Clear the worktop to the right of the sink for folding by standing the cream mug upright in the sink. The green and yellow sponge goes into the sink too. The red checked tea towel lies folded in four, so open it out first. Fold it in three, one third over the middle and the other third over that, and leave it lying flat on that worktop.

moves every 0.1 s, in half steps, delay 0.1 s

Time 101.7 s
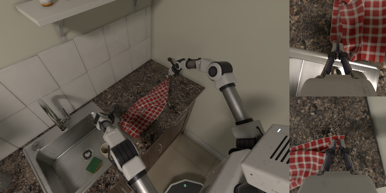C550 R539713480473586544585500553012e589631394 L447724381532581549584500445003e474649295

hold
hold
L501498496502500499500
hold
hold
R478512487509512502503
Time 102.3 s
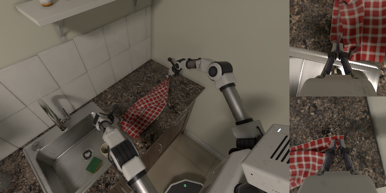C550 R539713480472586544585500553012e589631394 L446724381532581549584500445003e473649295

R456528477516524506496
R444536472519528509500
R449532473519524509500 L498500494
R458532476514520506500
R473532485510514506500
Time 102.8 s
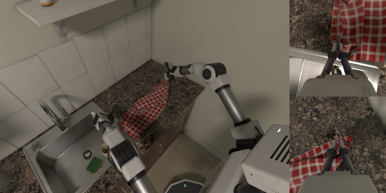C550 R529720476477579557592499538005e579631391 L446724381532581549584500445003e473650295

R488534493
R500534500
R513528509
R526514520502500501500 L503498495
R535502530
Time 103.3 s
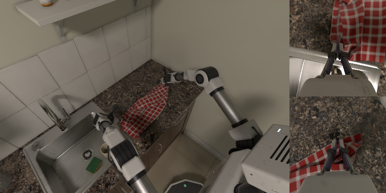C550 R526729476479576562595500532005e573638391 L446724381532581549584500445003e473650295

R541498534
R544498538
R543498536
R541496536 L501498496
R541496534
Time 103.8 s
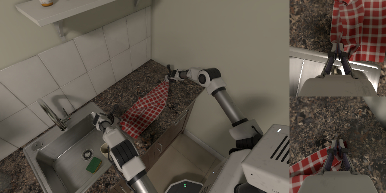C550 R536729486478575562595500532005e580643395 L446724381532581549584500445003e473649295

R541498536
R539496537
R541498536
R541496536
R538492533
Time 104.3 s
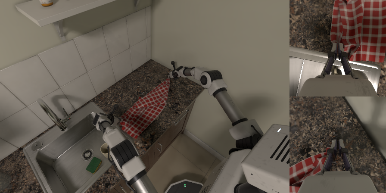C550 R546729497478575562595500532005e585650399 L446724381532581549584500445003e473649295

R530482525
R522468513
R513456501
R504448484500502500522
R494452464
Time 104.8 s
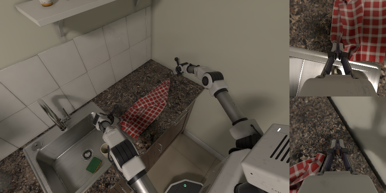C550 R552725504478575562595500533005e589652400 L446724381532581549584500445003e473649295

R489460451499500498540
R488466447499500498530
R490474455
R495482466500500500500
R499492480
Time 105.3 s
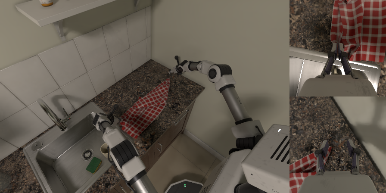C550 R550715495479575562595500532056e592637397 L446724381532581549584500445003e473650295

R499496488
R500498492
hold
hold
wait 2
R502496491
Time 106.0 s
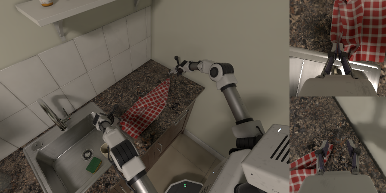C550 R550715493479575562595500532056e593635397 L446724381532581549584500445003e473650295

hold
hold
R502496493
hold
hold
R474502472489504497483
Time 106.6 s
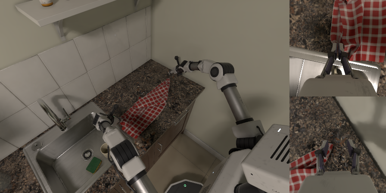C550 R550715492479575562595500532056e593634396 L446724381532581549584500445003e473650295

R443506451478510494465
R425506440473512491500
R425508438473512491476
R430510441471510493500
R435514445471510493500
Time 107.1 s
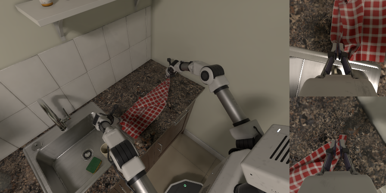C550 R533717480489588546597500523005e577637392 L446724381532581549584500445003e473650295

R454520461482506497500
R472530474493502498500
R487534485
R493536490
R498534492
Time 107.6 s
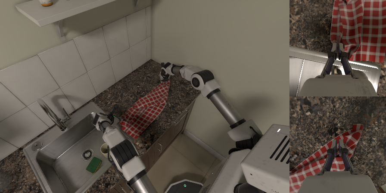C550 R526724474492592538598500521005e570643391 L446724381532581549584500445003e473649295

R505530496
R521516507
R536504519
R546498523
R546498523
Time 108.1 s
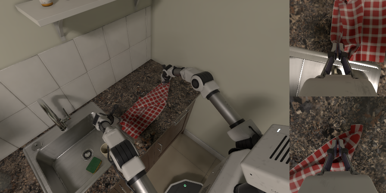C550 R530730477492592538598500521005e571647393 L446724381532581549584500445003e473649295

R546496525
R544496525
R544496525502500501500
R544496525
R546496525504500501500
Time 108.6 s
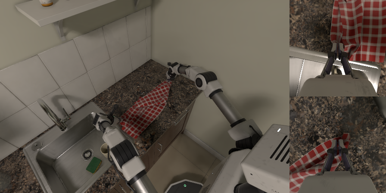C550 R541730485491592539598500521005e577650396 L446724381532581549584500445003e473649295

R545496527
R545498527506502500500
R543498528508502500500
R543496528509500502500
R543496528509500502500
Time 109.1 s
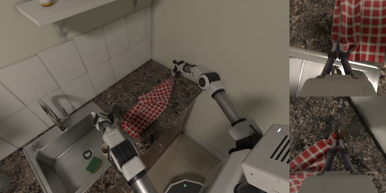C550 R552730493491590543598500520005e584653399 L446724381532581549584500445003e473650295

R540492524509500502500
R534486520508500500500
R524468510
R513454501502500499509
R499450488500494500500
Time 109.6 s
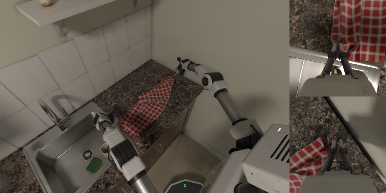C550 R560726499490588547598500521005e589654401 L446724381532581549584500445003e473649295

R488456478500484500529
R477462471500474500500
R469468463500466500531
R467474462498464499500
R470478465498468499500
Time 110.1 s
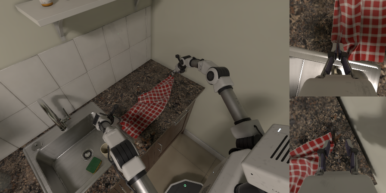C550 R554716493480588544591500542056e592642399 L446724381532581549584500445003e473650295

R478484473498476501500
R488490480498486501500
hold
hold
hold
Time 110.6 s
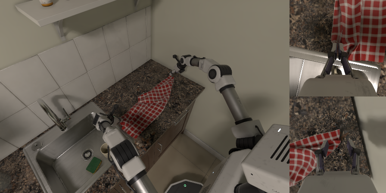C550 R551714490475588540585500553056e593639398 L446724381532581549584500445003e473650295

hold
R501496496
R499496496
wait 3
R485512513510494506503
R468530527517488510504
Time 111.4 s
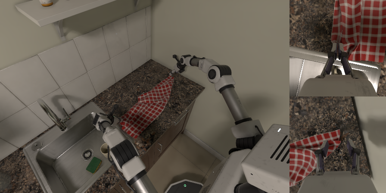C550 R550714490475588540585500553056e592639398 L446724381532581549584500445003e473650295

R465542530517486510500
R470542525515490508500
R482540511510494506500
R494536500
R501530496
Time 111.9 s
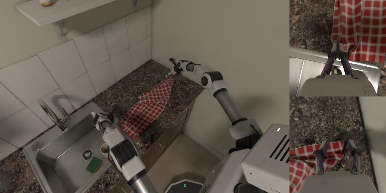C550 R543725497466582547580499560060e587653400 L446724381532581549584500445003e473650295

R501524496502500501500
R501520496
R500512494
R502506493
hold
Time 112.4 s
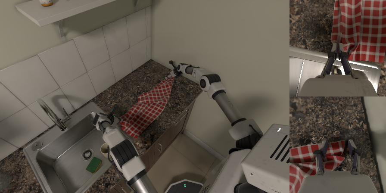C550 R543731497465581548580499560060e587658400 L446724381532581549584500445003e473649295

hold
hold
R501498496
R501498496500500500496
R500500494
R500500492500500500487
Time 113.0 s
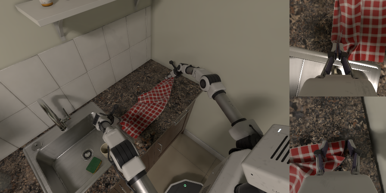C550 R543731497465581547580500560057e587658400 L446724381532581549584500445003e473650295

R497500490
R497500488501500498488
R495500489
R495500489499500498490
R492500488499500498490
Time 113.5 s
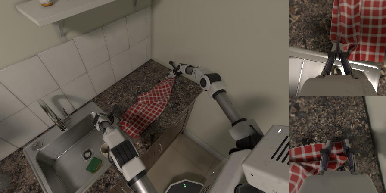C550 R542730495465581548580499560033e586656400 L446724381532581549584500445003e473650295

R495502489
R495502491499500498497
hold
R500502494
hold
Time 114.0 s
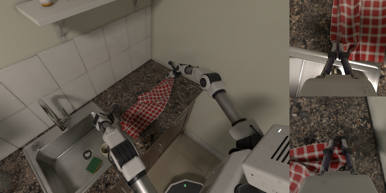C550 R541730494465581547580499560022e586655400 L446724381532581549584501445003e473650295

hold
R498502492500500500490
R493502490500500500490
R490502488502500499493
R490502488501498498494
R493502490499500498494
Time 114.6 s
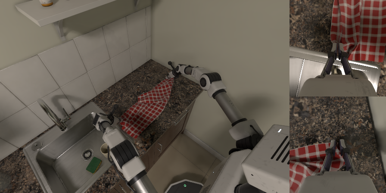C550 R540730493465581548580499560012e585654400 L446724381532581549584501445003e473650295

hold
R498498494500500500500
hold
hold
R501486496 L499494498502498499500
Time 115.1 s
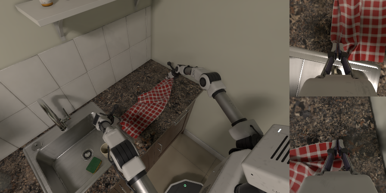C550 R539730493465581548580499560003e585653399 L446724381532581549584500445003e473650295

R502472493501500502500 L498490499501496498500
R502462493503500503500 L498486501503496497500
R502462493503500503500 L499486498
R502462493 L499486498504496499500
R500458494503500503500 L498482501504496499500
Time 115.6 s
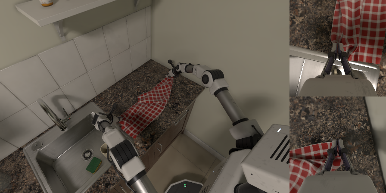C550 R539724492464580549580500560003e587648399 L445722382532580551585500447003e473649295

R500438494505500505500 L497460503507492496500
R499414496510500508500 L495432504511488495500
R501394496513498509500 L492410502515484494500
R501388496513498509500 L492404502515484496500
R499386496513500509500 L493402504515482494500
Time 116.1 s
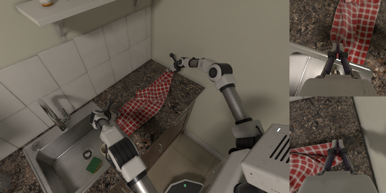C550 R539705492459574554580500561003e592636397 L444708384529574561590501456003e474640293

R497390497513500509500 L493404506515482494500
R497390497513498511500 L491404507517482493500
R499388498513498511500 L490404507517484493500
R499388496513500509500 L491404505517484493500
R497388497513500511500 L491402505517482493500
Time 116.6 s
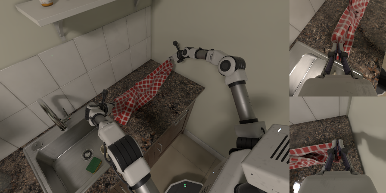C550 R538677493453563562579500561003e599622392 L441684386523563574595501470003e477625288

R494390500516498512500 L489400505517482495500
R491388505516498514500 L488398510520480497500
R488390508518500514500 L487396512523480500500
R486388508521500515500 L485392514525480499500
R486388508521498515500 L483392513527480499500
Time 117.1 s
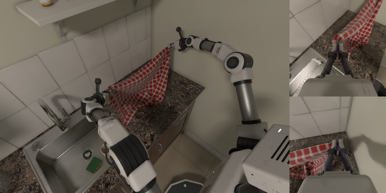C550 R536650494446549569579500562003e602614387 L438658389511549586599502486003e482614283

R486386508521498517500 L483392513527478499500
R486388508521500517500 L485392513527478499500
R486392510521500517500 L485392513525478499500
R488400508519498516500e472506506 L487402512523480500500
R490410507516498514500 L486412510520482499500
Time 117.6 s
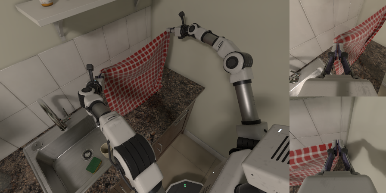C550 R532620498440527575578500562003e598611385 L434629394494528596600501506003e488607281

R492434502513500509500 L491438507516488500500
R496462499508500506500 L496466499510494499500
R497482497 L497484497
hold
hold
